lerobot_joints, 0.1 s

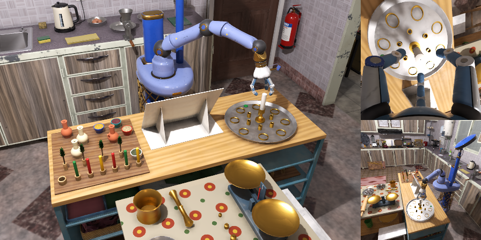R joints -50 52 -27 51 24 65 73, 586 422 209, 21 17 -96, 71 -70 4, 72, tips 0 -44 147, 38 22 147, -38 22 147. Torso joints 591. Base. Camera 1943 -516 1176, -76 26 -59, 32 95 0
{"j1.pos": -50.3, "j2.pos": 52.2, "j3.pos": -27.0, "j4.pos": 51.4, "j5.pos": 24.0, "j6.pos": 64.9, "j7.pos": 72.7, "grip.pos": 50, "thumb_x.pos": 0.0, "thumb_y.pos": -43.7, "thumb_z.pos": 146.7, "index_x.pos": 37.9, "index_y.pos": 22.0, "index_z.pos": 146.7, "middle_x.pos": -38.2, "middle_y.pos": 21.6, "middle_z.pos": 146.6, "t1.pos": 591.0, "forward.pos": 0.0, "left.pos": 0.0, "turn_left.pos": 0.0}

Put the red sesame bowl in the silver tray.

{"j1.pos": -51.0, "j2.pos": 45.8, "j3.pos": -27.0, "j4.pos": 58.8, "j5.pos": 22.4, "j6.pos": 64.5, "j7.pos": 67.9, "grip.pos": 51, "thumb_x.pos": 0.0, "thumb_y.pos": -43.8, "thumb_z.pos": 146.7, "index_x.pos": 37.9, "index_y.pos": 21.7, "index_z.pos": 147.1, "middle_x.pos": -38.2, "middle_y.pos": 21.7, "middle_z.pos": 146.5, "t1.pos": 591.1, "forward.pos": 0.0, "left.pos": 0.1, "turn_left.pos": 0.0}
